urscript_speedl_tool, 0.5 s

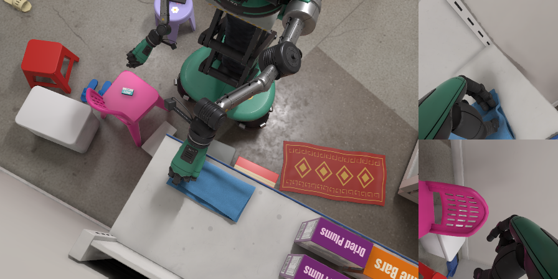R -333 1611 854, -77 61 17, -22 1 -98, 34, tips 15 13 125, 15 80 126, 7 43 74, -10 40 66, -21 39 60. L -55 1039 216, -4 100 -6, 50 7 86, 20, tips 15 -30 124, 24 -64 126, 7 -65 125, -10 -40 66, -21 -39 59. Camera 2189, 2 96 28, 100 -2 0

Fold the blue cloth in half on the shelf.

speedl(in_tool([0.000, 0.000, 0.000, 0.00, 0.00, 0.00]), a=5) # right
rq_move(165) # right
set_thumb([0.000, 0.000, 0.000]) # right
set_index([0.000, 0.000, 0.000]) # right
set_middle([0.000, 0.000, 0.000]) # right
set_ring([0.000, 0.000, 0.000]) # right
set_little([0.000, 0.000, 0.000]) # right
speedl(in_tool([0.001, -0.001, -0.008, 0.00, 0.00, 0.00]), a=5) # left
rq_move(205) # left
set_thumb([0.000, -0.006, 0.000]) # left
set_index([0.000, 0.005, 0.000]) # left
set_middle([0.000, 0.004, 0.001]) # left
set_ring([0.000, 0.000, 0.000]) # left
set_little([0.000, 0.000, 0.000]) # left
